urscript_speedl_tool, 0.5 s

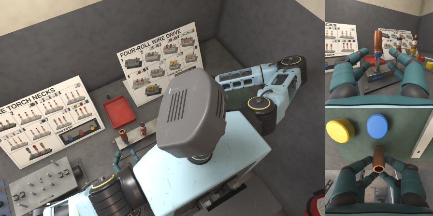R 202 1026 525, 13 97 -23, 87 0 49, 22, tips 19 -19 131, 19 19 131, -19 6 130, -19 -5 130. L -172 959 336, -11 -22 97, 99 0 11, 42, tips 19 29 131, 19 -30 132, -19 -29 131, -19 29 131. Base. Camera 1079, -2 86 50, 100 2 0

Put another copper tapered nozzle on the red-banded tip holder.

speedl(in_tool([-0.007, -0.001, -0.026, 0.00, 0.00, 0.00]), a=5) # right
rq_move(240) # right
set_thumb([0.000, -0.015, 0.007]) # right
set_index([0.000, 0.019, 0.010]) # right
set_middle([0.000, 0.019, 0.013]) # right
set_ring([0.000, -0.019, 0.013]) # right
speedl(in_tool([0.000, 0.000, 0.000, 0.00, 0.00, 0.00]), a=5) # left
rq_move(159) # left
set_thumb([0.000, 0.000, 0.000]) # left
set_index([0.000, 0.000, 0.000]) # left
set_middle([0.000, 0.000, 0.000]) # left
set_ring([0.000, 0.000, 0.000]) # left
set_base([0.000, 0.000, 0.000])
